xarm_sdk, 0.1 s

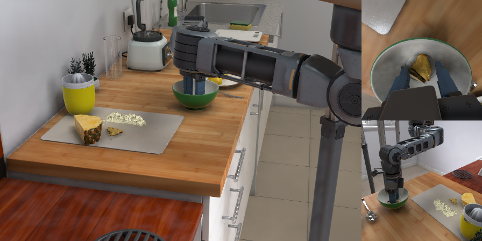R 259 -681 37, 0 0 -100, 2 -100 0, 52. Camera 1098 613 648, -47 -78 -41, -85 52 0
arm.set_servo_cartesian([259.2, -680.9, 36.6, 180.0, -0.1, 1.2])
arm.set_gripper_position(470)

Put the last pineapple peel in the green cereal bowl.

arm.set_servo_cartesian([259.0, -680.4, 41.1, 179.9, -0.1, 1.2])
